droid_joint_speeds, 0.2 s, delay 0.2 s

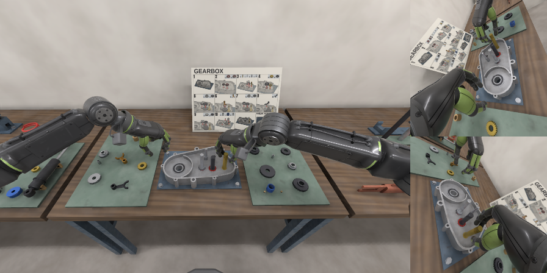R joints 78 45 -84 112 64 -54 26, 481 -76 91, 5 4 -100, 70 71 6, 26, tips 15 26 125, 24 68 126, 6 67 125, -10 40 62, -22 40 55. L joints 70 53 -67 102 89 -63 -15, 496 169 107, 0 0 -100, -51 86 0, 34, tips 15 -22 124, 24 -71 125, 6 -71 125, -10 -40 66, -22 -39 59. Torso joints 335. Base. Head 0 43. Camera 105 0 541, 73 0 -68, 0 -100 0

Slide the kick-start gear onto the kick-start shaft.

[0.00, 0.00, 0.00, 0.00, 0.00, 0.00, 0.00, 0.69, 0.000, 0.000, 0.000, 0.000, 0.000, 0.000, 0.000, 0.000, 0.000, 0.000, -0.003, 0.006, -0.002, 0.005, 0.005, 0.00, 0.00, 0.00, 0.00, 0.00, 0.00, 0.00, 0.65, 0.000, 0.000, 0.000, 0.000, 0.000, 0.000, 0.000, 0.000, 0.000, 0.000, 0.000, 0.000, 0.000, 0.000, 0.000, 0.000, 0.000, 0.000, 0.00, 0.00, 0.00]
